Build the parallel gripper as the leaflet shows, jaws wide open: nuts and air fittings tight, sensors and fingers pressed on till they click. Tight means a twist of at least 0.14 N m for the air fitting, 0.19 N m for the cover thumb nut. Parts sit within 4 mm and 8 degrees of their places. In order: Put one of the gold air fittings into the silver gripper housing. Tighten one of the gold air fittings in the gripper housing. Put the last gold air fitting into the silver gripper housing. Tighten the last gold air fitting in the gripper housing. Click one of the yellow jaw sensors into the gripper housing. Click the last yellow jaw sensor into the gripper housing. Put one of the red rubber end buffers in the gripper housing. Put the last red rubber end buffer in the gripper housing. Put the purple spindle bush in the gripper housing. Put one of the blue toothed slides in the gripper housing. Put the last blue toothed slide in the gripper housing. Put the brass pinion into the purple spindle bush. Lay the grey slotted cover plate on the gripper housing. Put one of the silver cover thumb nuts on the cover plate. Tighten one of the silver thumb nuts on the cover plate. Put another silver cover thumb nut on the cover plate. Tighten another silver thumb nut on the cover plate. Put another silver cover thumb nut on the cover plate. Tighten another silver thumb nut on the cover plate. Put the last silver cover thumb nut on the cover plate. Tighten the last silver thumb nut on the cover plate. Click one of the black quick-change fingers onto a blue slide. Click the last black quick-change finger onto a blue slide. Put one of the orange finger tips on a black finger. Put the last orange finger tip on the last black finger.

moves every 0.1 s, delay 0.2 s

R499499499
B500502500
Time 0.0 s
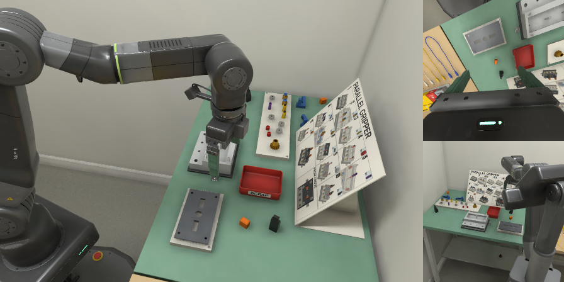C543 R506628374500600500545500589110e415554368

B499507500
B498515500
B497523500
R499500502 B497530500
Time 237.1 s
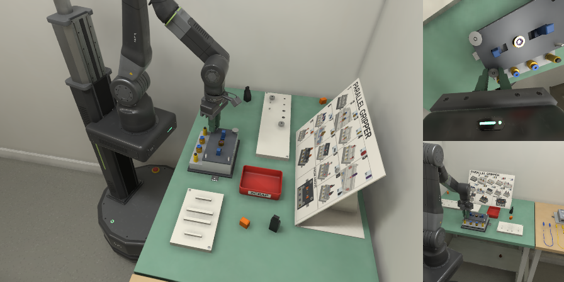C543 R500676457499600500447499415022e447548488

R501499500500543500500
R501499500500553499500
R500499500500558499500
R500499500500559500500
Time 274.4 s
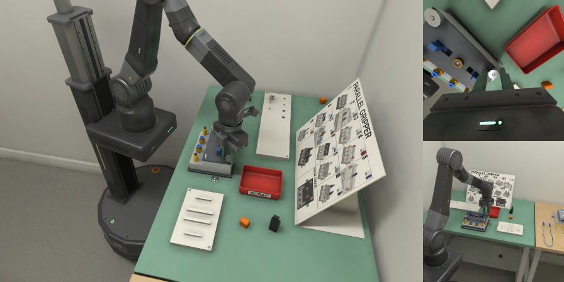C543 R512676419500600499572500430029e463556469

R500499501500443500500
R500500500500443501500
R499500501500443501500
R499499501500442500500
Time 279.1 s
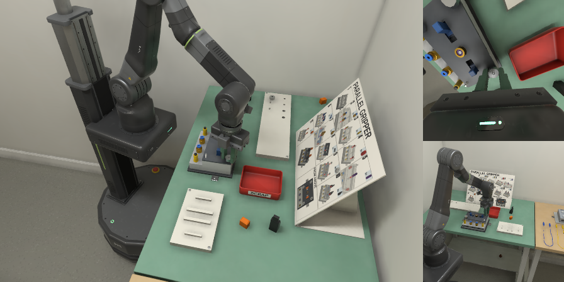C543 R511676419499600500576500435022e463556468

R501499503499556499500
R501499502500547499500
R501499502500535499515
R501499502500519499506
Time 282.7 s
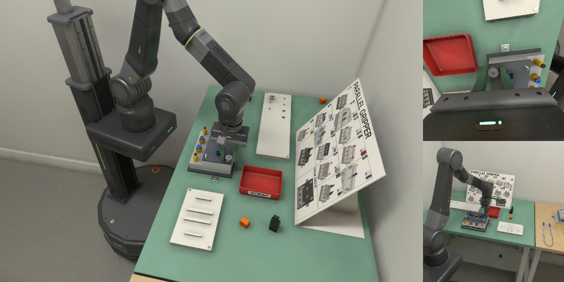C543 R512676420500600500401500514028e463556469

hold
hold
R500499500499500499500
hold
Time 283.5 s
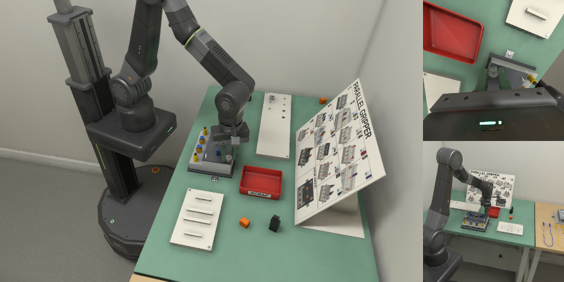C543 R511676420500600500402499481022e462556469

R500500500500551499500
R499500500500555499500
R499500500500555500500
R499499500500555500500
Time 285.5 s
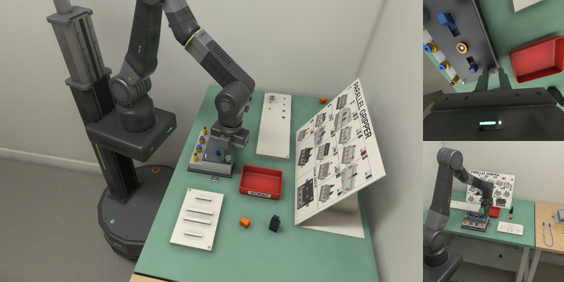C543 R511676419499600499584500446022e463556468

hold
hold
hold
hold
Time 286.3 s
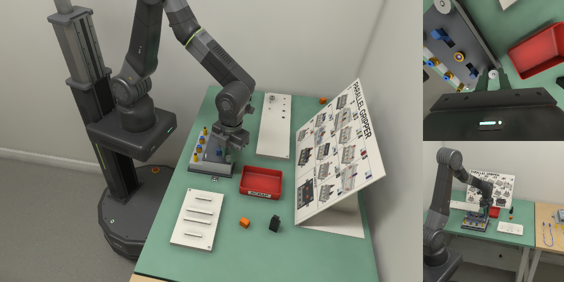C543 R512676419499600500575500433022e463556469

R498499499499511501509
hold
R498499499500501500500
hold
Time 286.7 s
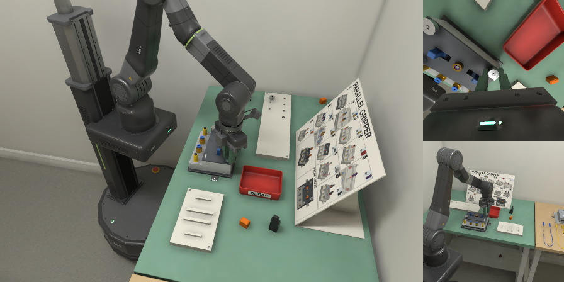C543 R512676419499600499553500416022e463556469

hold
R499500501
hold
hold
R500488501
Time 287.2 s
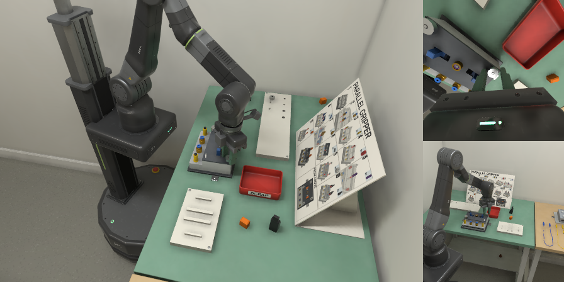C543 R511676419499600500553500415031e463556468

R502478503500498500500
R507481515500488500500
R513490528500477500500
R517496535500470500500
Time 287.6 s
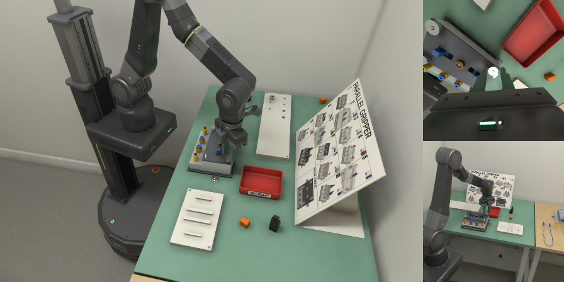C543 R512672419499600500554500416031e461555470

R518498535500467500500
R516500534501466500500
R514501533501467500500
R513502531501467500500
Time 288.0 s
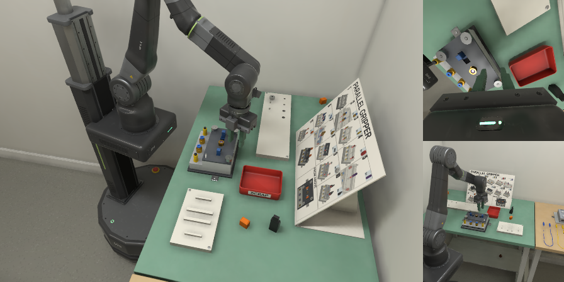C543 R519669433499600499583500445031e461553477

R513503529501466500500
R512503528500466500500
R512503527500467500500
R512502526501467500500
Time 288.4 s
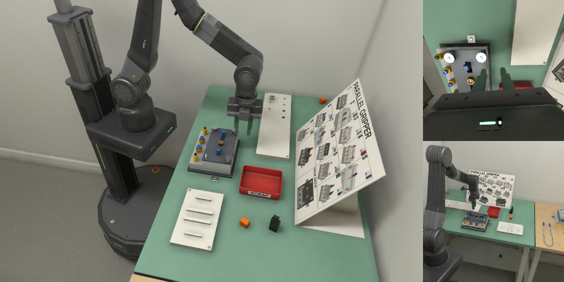C543 R525670446499600499600501493031e463553482

R513502526501467500510
R513502526501467500500
R514503526501466500500
R513502525501466500500
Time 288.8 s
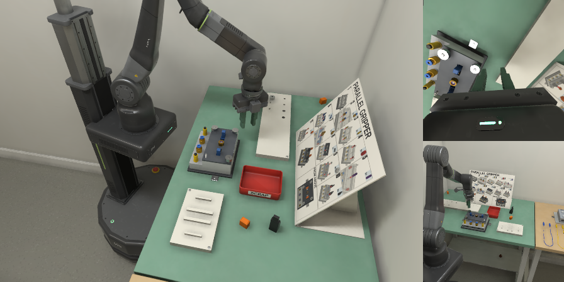C543 R531672458499600499591501542031e465554486

R512501524500467500500
R512501524500467500500
R512501524501466500500
R511501524501466500500
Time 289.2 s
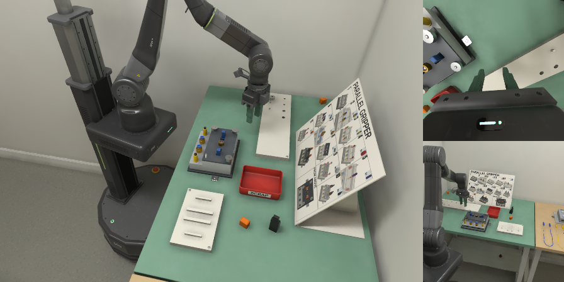C543 R537673469499600499559501581041e469556491

R511501524501467500500
R511502524501467500500
R511503524500466500500
R512502525500466499500
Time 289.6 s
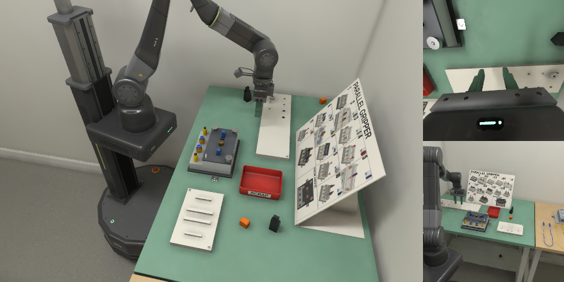C543 R542673479499600499512501599041e472557495

R512501525501467499500
R512501526501467500500
R513501527500466500500
R514502528500466500500
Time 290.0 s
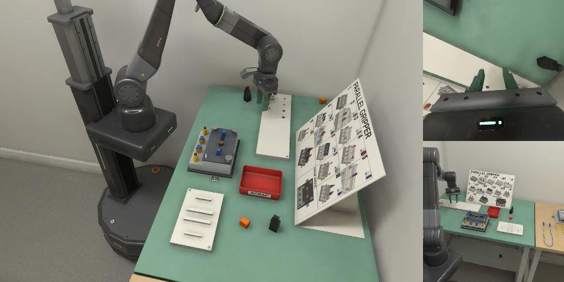C543 R548675490500600499461500592041e475559500

R513503529501467500500
R514504531501467500500
R515504533501467500500
R516504534500467500500
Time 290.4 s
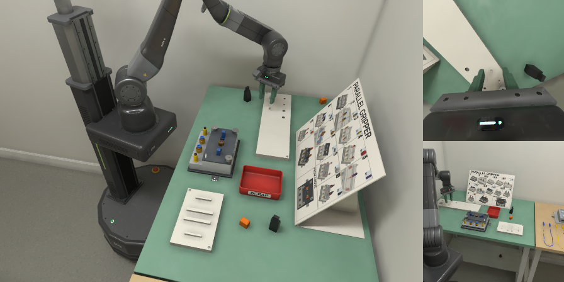C543 R554676503499600499421500562041e480562505

R516506533500469499500
R513509526501476499500
R508511516501484500500
R503508507500492500500
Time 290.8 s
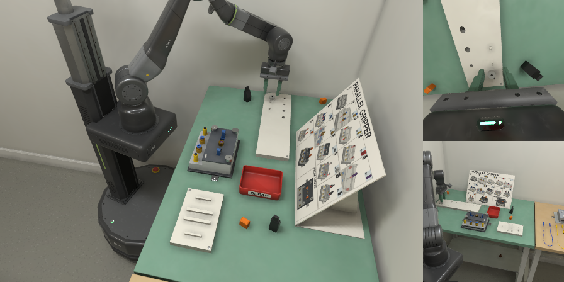C543 R561678518499600499401500517041e485568513

R500504501
R498501499
hold
hold
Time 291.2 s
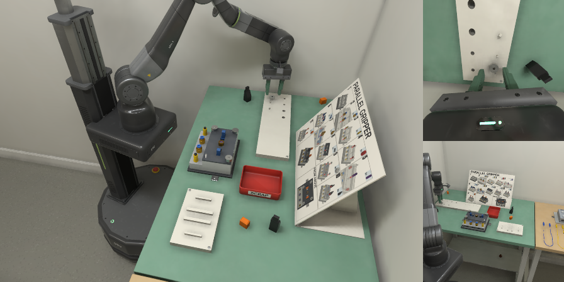C543 R564682522499600499400499502041e488571516

hold
hold
hold
R498499498
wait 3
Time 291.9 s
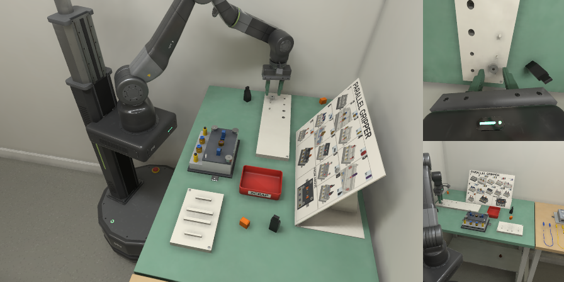C543 R563682522499600499400499502041e488570515

R499504499501503500500
R498508499501505499500
R498510499500504499500
R498510499
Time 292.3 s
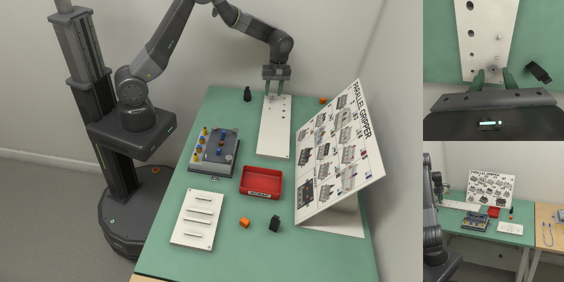C543 R563683521499600500400499504041e488571515

R499506499
hold
hold
R499499500500500500460
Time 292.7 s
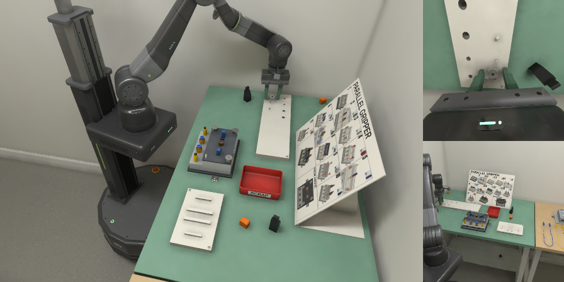C543 R563688521500600500400500507041e490572516

hold
hold
hold
hold
hold
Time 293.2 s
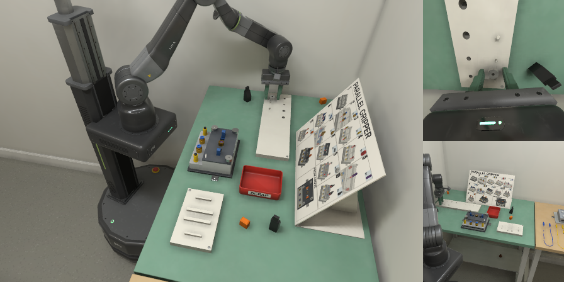C543 R563687521500600500400500507030e490572516

hold
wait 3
R498490499
R496481497
R486479483500497500500
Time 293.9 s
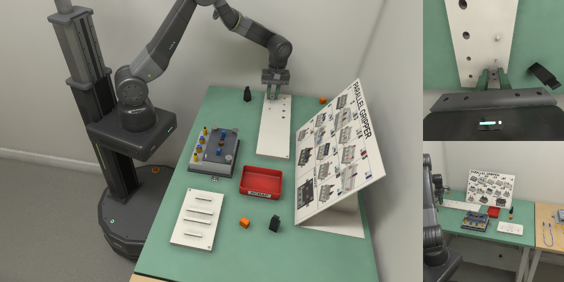C543 R563687521500600500400500507022e490572516

R475482467500494500500
R468484456500492500500
R465487451500491500500
R464489449500490501500
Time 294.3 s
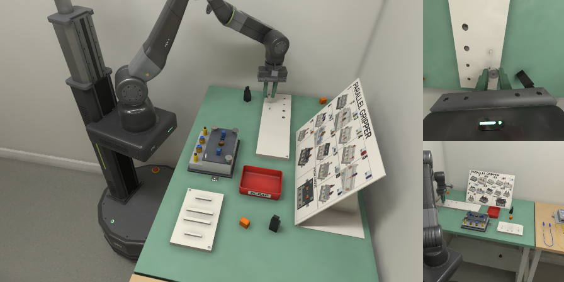C543 R556679511500600500400500501022e483566511

R463490449500489501500
R464490449499488500500
R464490449499487500500
R463490450500487500500
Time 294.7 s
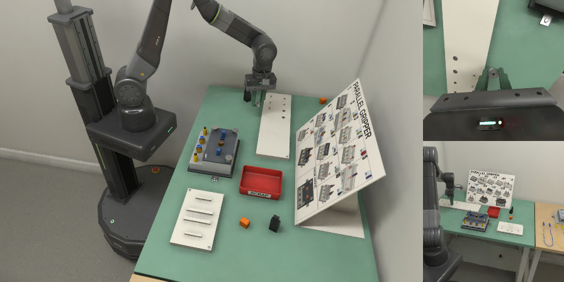C543 R541675490500600501401500486022e472557500

R463490450500487500500
R463490449499487500500
R463491450499487500500
R464490451499487501500
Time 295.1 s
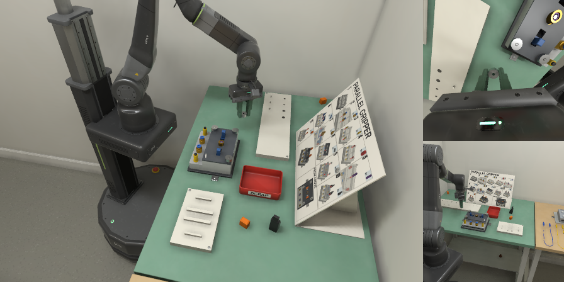C543 R525670468500600501406501466022e460552491

R464489451499488501500
R463489451499489500500
R462491451499489500500
R463496452499490501500
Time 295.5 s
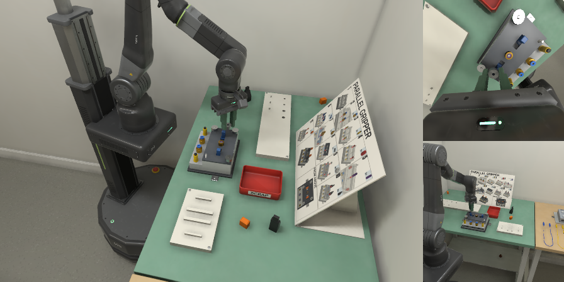C543 R510666446500600501414500450022e451549485

R466502455500491501500
R475509466500494500500
R486515479499496500500
R494512491
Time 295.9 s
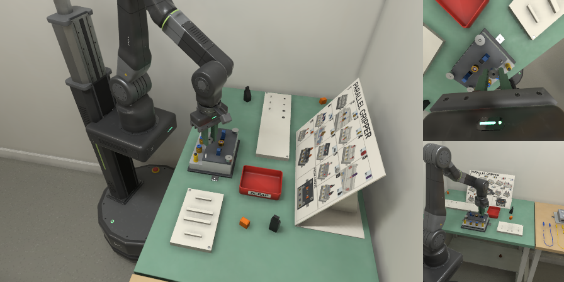C543 R494666426500600501422501438022e445548479

R499505497
R500502500
hold
R500501501
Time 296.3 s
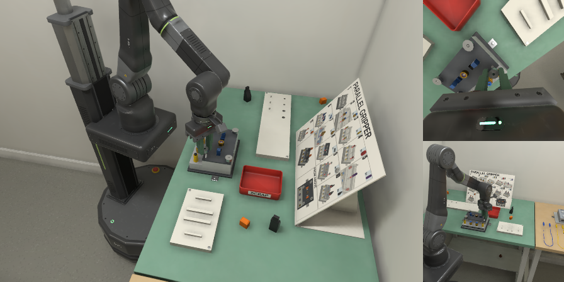C543 R492670423500600500423500436022e447549475

hold
hold
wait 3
R500500502
hold
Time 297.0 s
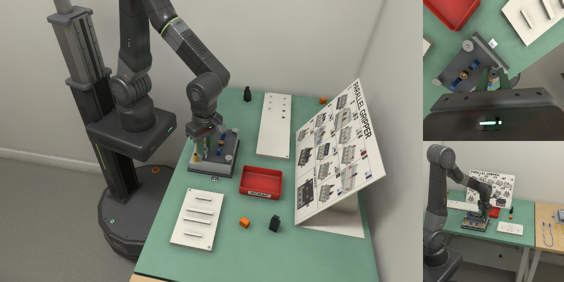C543 R492671423500600500423500436022e448550475

R500499501
hold
hold
hold
R500502500
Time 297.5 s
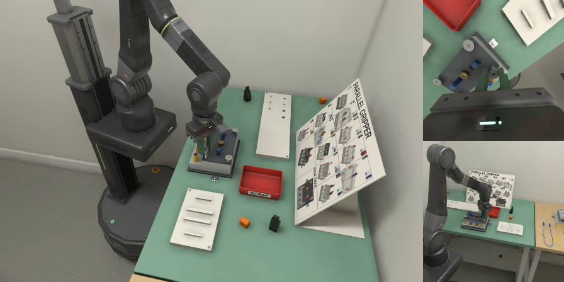C543 R492671423500600500423500436022e448549475

R501504500
R500505500
R499505500
R499505500
R500505501
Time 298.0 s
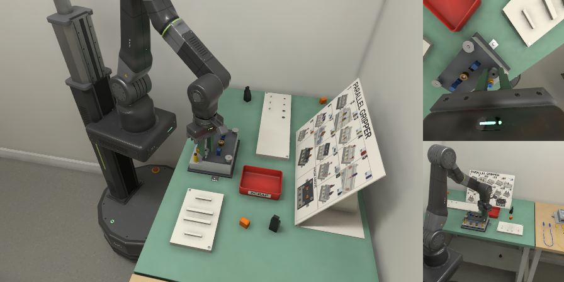C543 R493672423500600500423500436022e449550474

R499507500
R499506500
R499505500
R499505500
